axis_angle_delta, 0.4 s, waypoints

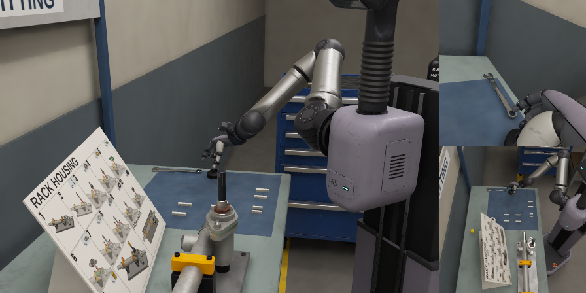R 221 -509 60, 52 0 -85, 1 -100 1, 46, tips 13 -1 104, 12 80 105, 6 36 62, -8 33 56. Base. Camera 782 759 572, -41 -86 -31, -90 43 -1

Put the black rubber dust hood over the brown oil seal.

position: -3.0 -1.8 -1.7; rotation: 0.13 0.00 -0.99 2.1; index: 0.0 0.0 0.0; middle: 0.0 0.1 0.0; ring: 0.0 0.0 0.0
base: 0.0 0.0 0.0
